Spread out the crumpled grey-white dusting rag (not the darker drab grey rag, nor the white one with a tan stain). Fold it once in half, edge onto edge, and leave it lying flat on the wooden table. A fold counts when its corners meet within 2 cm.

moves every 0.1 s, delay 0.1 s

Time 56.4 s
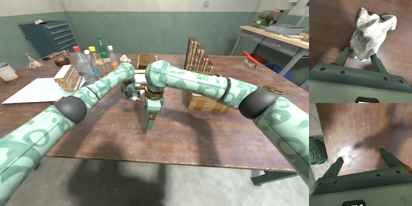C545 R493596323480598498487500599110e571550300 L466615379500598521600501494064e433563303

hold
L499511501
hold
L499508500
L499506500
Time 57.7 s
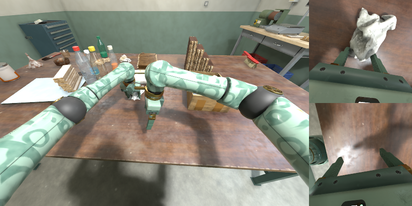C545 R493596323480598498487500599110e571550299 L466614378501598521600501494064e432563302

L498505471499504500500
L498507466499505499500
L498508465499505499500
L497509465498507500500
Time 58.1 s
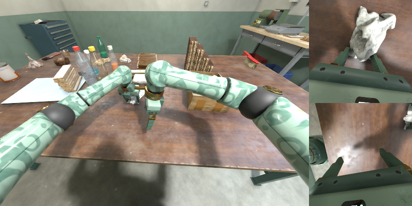C545 R493596323480598498487500599110e571550299 L465615366502597522599501487064e417570296

L497510467498509500500
L496511469498512500500
L496511472498515500500
L496510474498517500500
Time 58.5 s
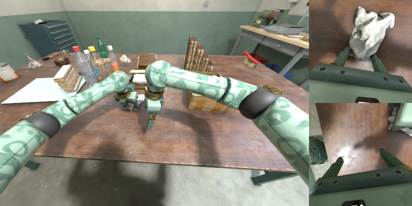C545 R493596323480598498487500599110e571550299 L464615355505597522597501474064e410572293

L495510475498518500500
L494510475498519500500
L494510476498519500500
L493509478498518501500
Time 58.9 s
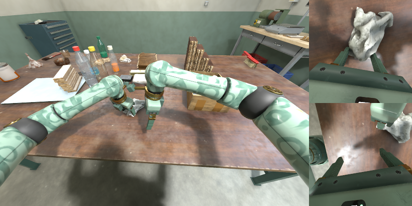C545 R493596323480598498487500599110e571550299 L463615345510597520587501450064e402573288

L491509479498518501500
L489509480499518501500
L488509481499519501500
L487509483499519501500
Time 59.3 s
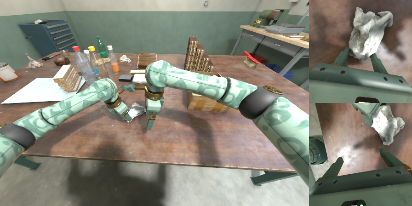C545 R493596323480598498487500599110e571550299 L460615338515597517570501429064e396573283

L485508484499518501500
L484508485499518501500
L483508486499519501500
L482508486499519502500
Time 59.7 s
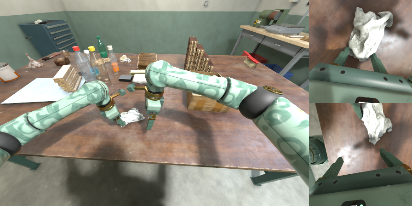C545 R493596323480598498487500599110e571550299 L455615331519597512549501413064e390573278

L482508487500519502500
L483508488500517501500
L486508490500513501500
L490508493500509502500
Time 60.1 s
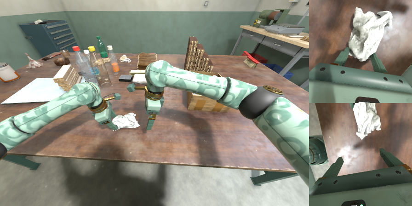C545 R493596323480598498487500599110e571550299 L449615327522597506524501403064e385571273

hold
hold
hold
R495503502499499504494
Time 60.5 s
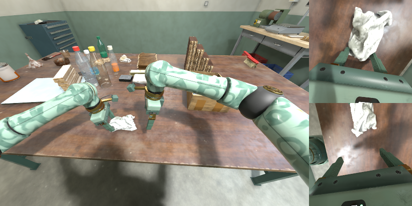C545 R493596323480598498487500599110e571550299 L447615325522598504517501401064e384571272

R490506504498497509483
R486510505497496513500
R483511507496496516489
R482511508496496518500
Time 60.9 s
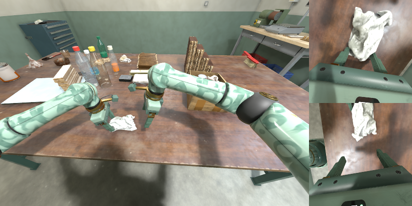C545 R489599324469595494483501599093e571556298 L447615325522598504517501401064e384571272

R482511508497495518490
R482512507497495518500
R482512507497496517492
R483512506497497516500
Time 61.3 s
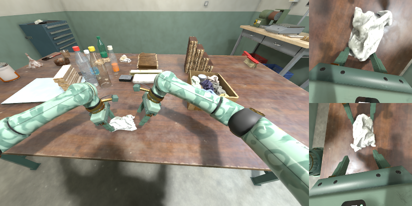C545 R481604328443581484475501597064e569571294 L447615325521598504517501401064e384571272

R484514504498497513500
R487516501499498508500
R490518499
R492516499
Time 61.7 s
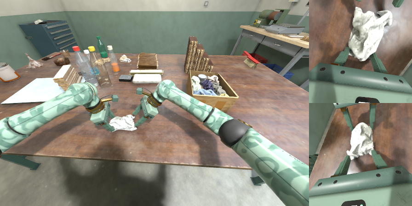C545 R475611329432570479471500596064e564579291 L447615325521598504517501401064e384571272

R494513499
hold
hold
R499505500
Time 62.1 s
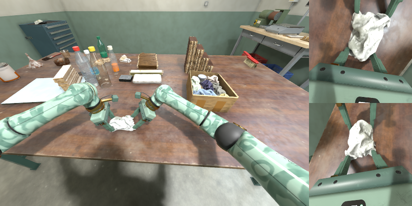C545 R473614329431570480471500596064e563580290 L447615325521598504517501401064e384571272

hold
R500505500500500499504 L498508498500501501508
R502505500 L498506498
R505505501500501499510 L498505498499500500508
R510505502500502498500
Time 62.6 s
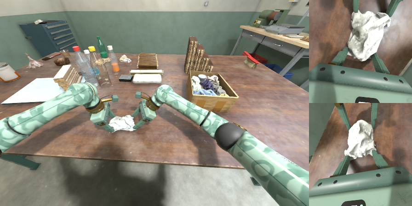C545 R473614329431570480472500596077e563580290 L447615325521598504516500401079e384571272

R514505503500502498509 L499505499500500501508
R515505504500502498500
R514504504500503498509 L499505499499500501508
R515504504500503498500
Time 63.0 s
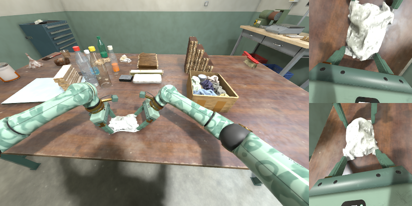C545 R478614330431570482475500597095e567580290 L446615325521598504516500401094e384571272

R515504503500502498509 L500505499500500500507
R515504503500502498500
R514504503500502498505 L500505499499500500508
R512504503500502499500
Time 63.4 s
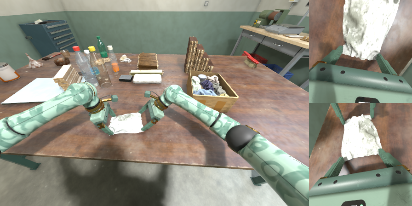C545 R484614331431571485478500598109e572581289 L446615325521598504516500401108e384571272

R509504502
R506504502500501498500
hold
hold
